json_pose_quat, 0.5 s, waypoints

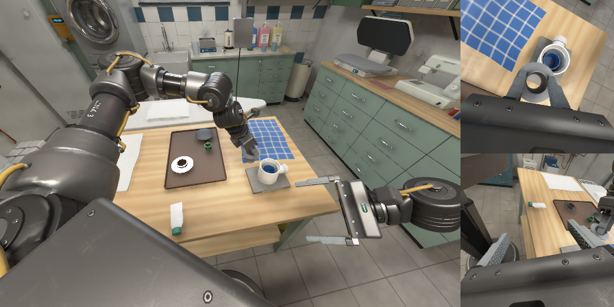R 345 -56 261, -26 85 -46, 78 46 42, 110. L 562 154 186, 38 -32 -87, -64 -77 1, 41. Base. Camera 123 36 620, 62 31 -72, 45 -90 0
{"right": {"position": [0.345, -0.056, 0.261], "rotation": [0.332, -0.327, -0.788, -0.403], "gripper": 0.110}, "left": {"position": [0.562, 0.154, 0.186], "rotation": [0.090, 0.909, -0.328, 0.242], "gripper": 0.041}, "base": [0.000, 0.000, 0.000]}

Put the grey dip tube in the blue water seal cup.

{"left": {"position": [0.582, 0.082, 0.177], "rotation": [0.093, 0.902, -0.344, 0.244], "gripper": 0.032}}
